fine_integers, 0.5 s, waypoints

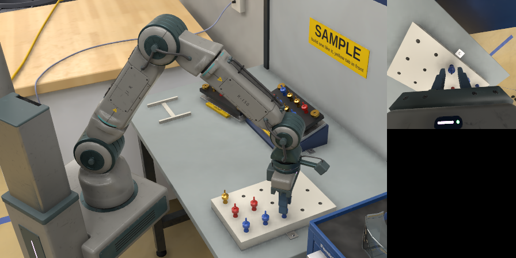R 231 -470 876, 0 0 -100, -97 -25 0, 29. Base. Camera -668 -939 1782, 64 53 -55, 60 -80 -7
23086,-46987,87555,-24843,19194,40,2926,0,0,0

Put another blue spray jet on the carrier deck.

23050,-46995,85313,-24840,19199,33,2926,-3,-5,-9
